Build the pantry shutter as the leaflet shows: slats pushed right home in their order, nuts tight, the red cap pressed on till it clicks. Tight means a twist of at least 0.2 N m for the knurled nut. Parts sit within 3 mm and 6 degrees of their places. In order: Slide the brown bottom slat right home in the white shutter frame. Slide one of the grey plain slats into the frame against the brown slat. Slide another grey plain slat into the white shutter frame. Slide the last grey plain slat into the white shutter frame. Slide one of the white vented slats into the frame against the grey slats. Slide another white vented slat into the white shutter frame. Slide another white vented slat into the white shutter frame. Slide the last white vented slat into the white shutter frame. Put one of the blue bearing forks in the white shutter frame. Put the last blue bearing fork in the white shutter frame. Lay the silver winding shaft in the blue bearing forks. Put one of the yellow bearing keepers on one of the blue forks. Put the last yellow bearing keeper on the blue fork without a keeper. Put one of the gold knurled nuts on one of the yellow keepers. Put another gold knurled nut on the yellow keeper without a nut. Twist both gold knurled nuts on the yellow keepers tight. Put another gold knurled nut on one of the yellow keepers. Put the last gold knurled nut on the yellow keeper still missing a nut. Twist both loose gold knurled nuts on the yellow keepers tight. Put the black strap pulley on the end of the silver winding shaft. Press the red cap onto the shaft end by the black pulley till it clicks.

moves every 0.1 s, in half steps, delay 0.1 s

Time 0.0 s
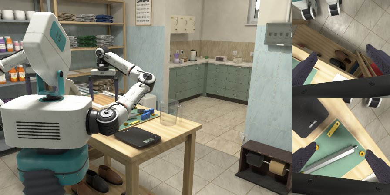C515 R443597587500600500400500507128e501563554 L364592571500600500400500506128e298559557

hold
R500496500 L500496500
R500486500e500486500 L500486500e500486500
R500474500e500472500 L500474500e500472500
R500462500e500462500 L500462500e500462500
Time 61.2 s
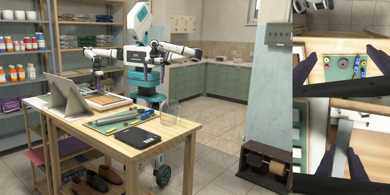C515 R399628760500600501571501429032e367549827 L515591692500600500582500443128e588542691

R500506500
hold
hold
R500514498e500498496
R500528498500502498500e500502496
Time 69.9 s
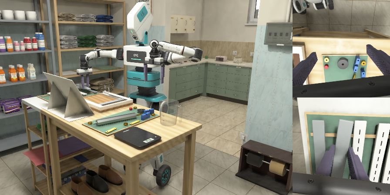C515 R364627794500600500420500440032e382556868 L515591692500600500582500443128e588542691

R488432447500538500500
R489434443500538500500
R493436442500538500500
R499440438500538500500
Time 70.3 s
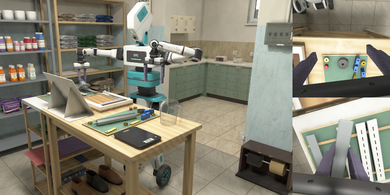C515 R362610781500600500405500468032e374552854 L515591692500600500582500443128e588542691

R502444433500538500500e476468436
R508448431500538500500e480462434
R514454428500538500500
R521466425498538500500
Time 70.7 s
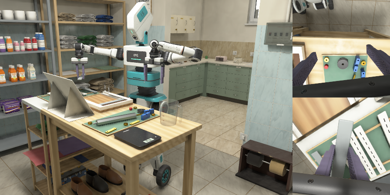C515 R363600768501600501400501493032e370546843 L515591692500600500582500443128e588541691

R529478422498540500500
R538502425500540500500
R540524431500538500500
R538546443498538500500
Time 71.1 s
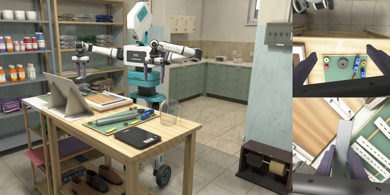C515 R371599750501600501404500526032e368541824 L515591691500600500582500443128e588541691

R535562456498538500500e500506462
R531574468498538500500e499512472
R522578477498538500500e498520480
R514580486498538500500e498524482
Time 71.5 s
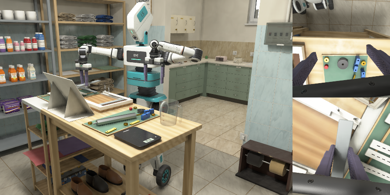C515 R377612742500600500413500550032e368542817 L515591691500600500582500443128e588542691

R509576493500534500500
R508562497500528500500
R502546500498520500500
R500522500498510500500
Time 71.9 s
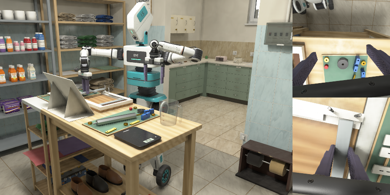C515 R379627741500600500428500569032e367547814 L515591692500600500582500443128e588542691

R500506500
hold
hold
R500512500
R500526500
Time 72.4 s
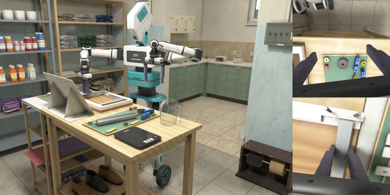C515 R379629741500600500430500571032e367549814 L515591692500600500582500443128e588542691

R502528500
R504520498
R511514489500502500500
R520508480
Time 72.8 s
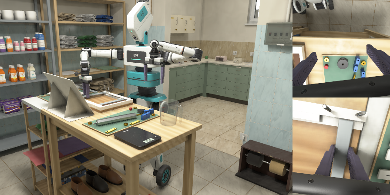C515 R380634740500600499430501571032e367551812 L515591692500600500582500443128e588542691

R531504470
R538502461
R545500454
R550500448e517492438
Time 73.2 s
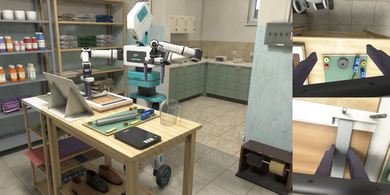C515 R386635734500600500430500572032e368551805 L515591692500600500582500443128e588542691

R561500436e524492427
R568500430
R572500425
R572500425
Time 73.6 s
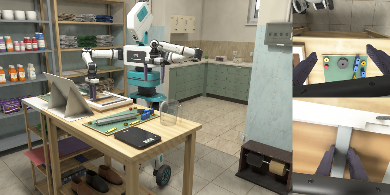C515 R399635721500600500430500572032e373550790 L515591692500600500582500443128e588541691

R569500432
R563500438
R551500450
R536500462
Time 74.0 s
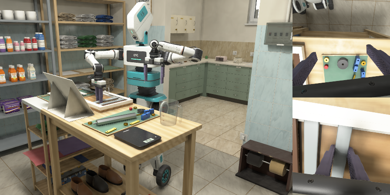C515 R415635705500600500430500572032e386552770 L515591692500600500582500443128e588541691

R523500475
R514500484
R504500496
R496500502500500500514
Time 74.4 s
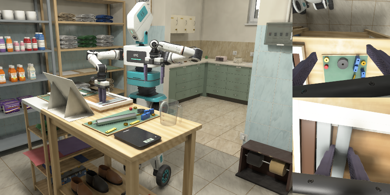C515 R420635700500600500430500572032e389553767 L515591692500600500582500443128e588542691

R494500503500500500506
hold
hold
R504500498
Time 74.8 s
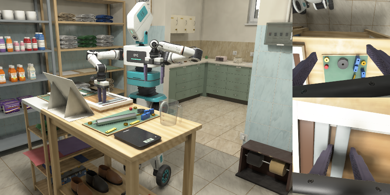C515 R419635701500600500430500572045e388553768 L515591692500600500582500443128e588542691

hold
hold
hold
R500486500
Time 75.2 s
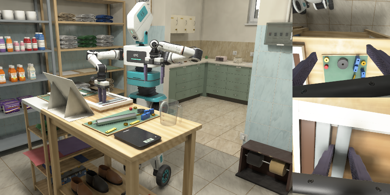C515 R419635700500600500430500572038e388553767 L515591692500600500582500443128e588542691

R500470500
R495460509500506500500
R490458519500512500500
R479460543500518500500
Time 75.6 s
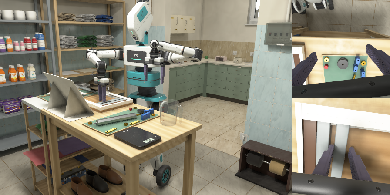C515 R418628702500600500433500575038e386549770 L515591692500600500582500443128e588542691

R467464564500524500500
R459472581500530500500
R454478590502532500505
R453484594502532500500e456482592
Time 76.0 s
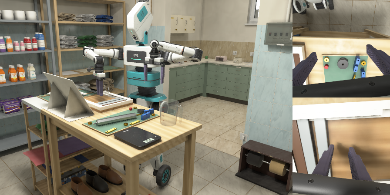C515 R411621716500600499448501585038e379545781 L515591692500600500582500443128e588542691

R453490596502532500500
R453494596502534500500
R453496596502534498500
R451498596502532500500
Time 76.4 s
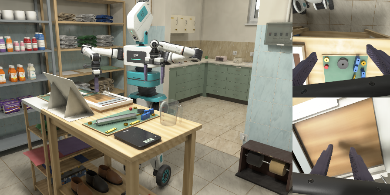C515 R401619737500600499471501596043e370543802 L515591692500600500582500443128e588542691

R451502596502532500500
R453502596502532500500
R453504596502532500500
R451506596502532500500
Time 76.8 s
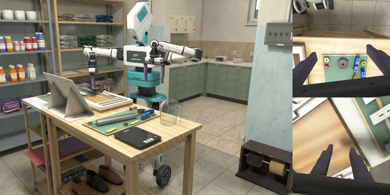C515 R390619758500600498495502600043e367546827 L515591692500600500582500443128e588542691

R453508594502532500500
R453508594502534500500
R453510594502534500500
R453510596502532500500
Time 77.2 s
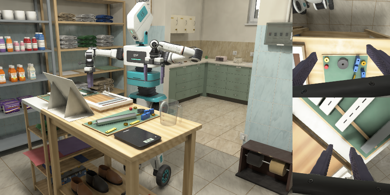C515 R380621778500600498520502598043e373552852 L515591692500600500582500443128e588542691

R453512594502532500500
R453514594502532502500e559532576
R453514594502532502500
R452516592502532500500
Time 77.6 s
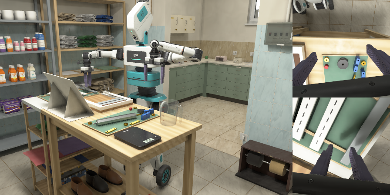C515 R369624799500600499543501590043e385558871 L515591692500600500582500443128e588542691

R453518594502532500500
R456516586502530500500
R461514577502526502500e539516528
R469512560502520502500
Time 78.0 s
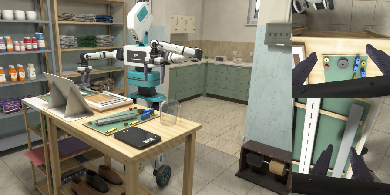C515 R358627821500600499565500576043e399564884 L515591692500600500582500443128e588542691

R479508543500516502500
R489504523
hold
R498500500
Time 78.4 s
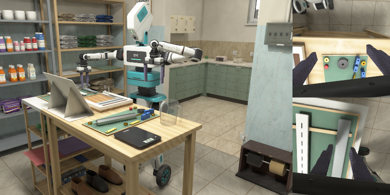C515 R356629827499600499570501571043e402564886 L515591692500600500582500443128e588542691

hold
R500504500
R500520498
R500536498502500498500
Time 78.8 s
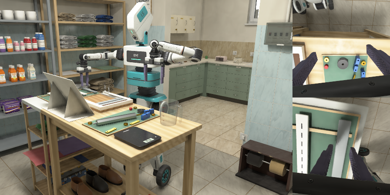C515 R355629827499600499570501571043e402564886 L515591692500600500582500443128e588542691

R500544498
R500542500e498502498
R500526502e502508500
Re502502502
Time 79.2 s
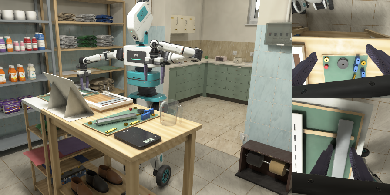C515 R355638827500600500570499571043e401564885 L515591692500600500582500443128e588542691

hold
R500500498500500500482
hold
R500500500
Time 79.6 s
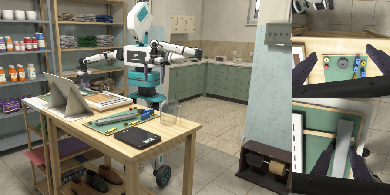C515 R355639826500600500570500571040e401564885 L515591692500600500582500443128e588542691

hold
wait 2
R500484500500500500490
R500468498
R499452488500490500500
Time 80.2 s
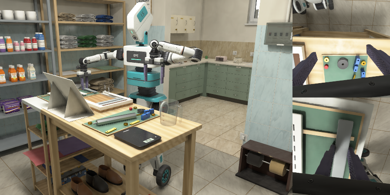C515 R355637827500600500570500571032e401564886 L515591692500600500582500443128e588542691

R495442472500476500500
R494440452500468500500e463496472
R492442434500464500500
R495446424500462500500
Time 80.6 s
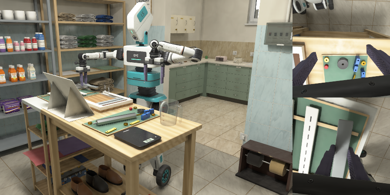C515 R355626821500600500559500581032e397563883 L515591692500600500582500443128e588542691

R499454420500464500500
R502460417500464500500
R506464415498464498500
R510468412498462498500
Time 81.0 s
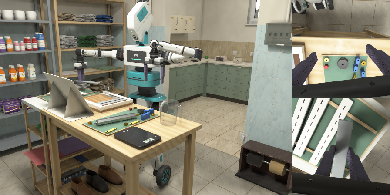C515 R354615803500600501534500594032e384558871 L515591692500600500582500443128e588542691

R514472412498462500500
R520478411500464500500
R522482411498464500500
R526486412498464500500
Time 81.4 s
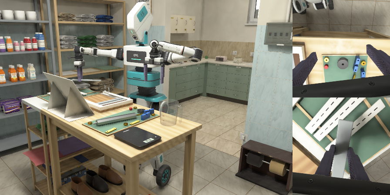C515 R357609784500600501506499600032e375552856 L515591692500600500582500443128e588542691

R530492414498464500500e477470426
R536500413498462500500e481470426
R538504415498462500500e483484425
R543516418498464500500e487490425
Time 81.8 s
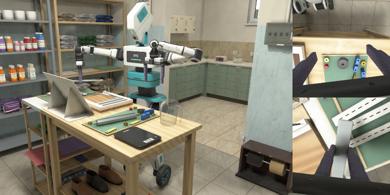C515 R364607765500600500478500597032e369546840 L515591692500600500582500443128e588542691

R544526424498464500500
R544538432498464500500
R541552441500464500500
R533562456500466498500
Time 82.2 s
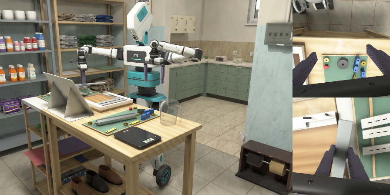C515 R375614747500600500448500586032e367545819 L515591692500600500582500443128e588541691

R525564471498470498500
R514556486498476500500
R505542495498482500500
R502522498
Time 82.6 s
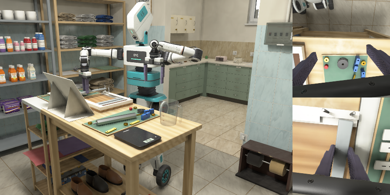C515 R379626741500600500433500574032e367549815 L515591692500600500582500443128e588541691

R498506500500498500500
hold
hold
R502514500
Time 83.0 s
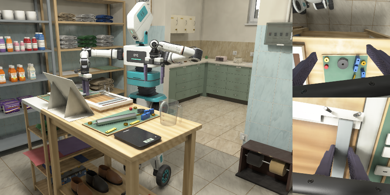C515 R379629741500600500430500571032e367550815 L515591692500600500582500443128e588541691

R502526500
R502528500
R504520496
R511512487
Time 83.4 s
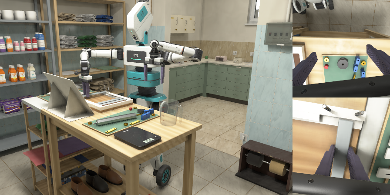C515 R379633741500600500430500571032e367552814 L515591692500600500582500443128e588541691

R522508477e504496469
R534504466
R542500459
R549500450
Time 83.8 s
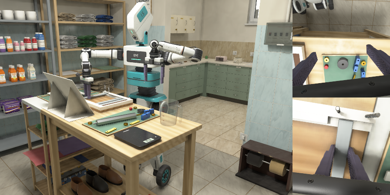C515 R384635736500600500430500571032e368552808 L515591692500600500582500443128e588542691

R556500443
R565500434
R572500427
R572500427
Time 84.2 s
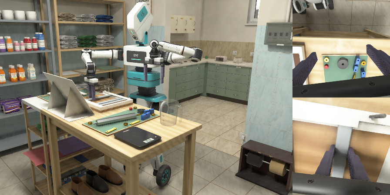C515 R396635724500600500430500571032e372552793 L515591692500600500582500443128e588542691

R567500434
R552500448
R538500461498500500500
R525500475
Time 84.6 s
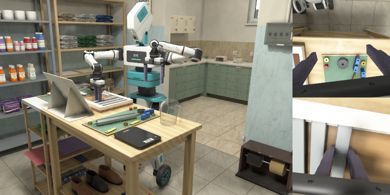C515 R411635709500600500430500571032e382554775 L515591691500600500582500443128e588542691

R516500484
R505500493
R496500500500500500515
R494500503500500500506
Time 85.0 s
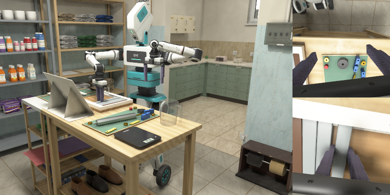C515 R414635706500600500430500571032e383554773 L515591692500600500582500443128e588542691

R496500502
hold
hold
hold
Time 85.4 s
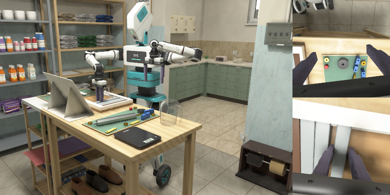C515 R413635706500600500430500571038e383554774 L515591692500600500582500443128e588542691

hold
hold
hold
R500484500e502484498
R498468502500502500500
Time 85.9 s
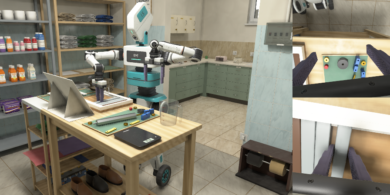C515 R413634706500600500430500571038e383553774 L515591692500600500582500443128e588542691

R491456509500508500500
R478454519500516500500
R456456535500524500500
R436462554500532500500
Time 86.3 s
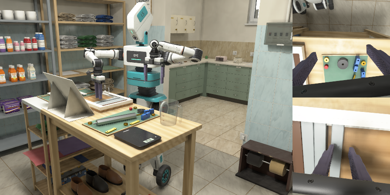C515 R410625709500600500436500577038e381549777 L515591691500600500582500443128e588542691

R423472565500536500500
R418482570502536500503
R414488571502536500500
R414492571500536500500
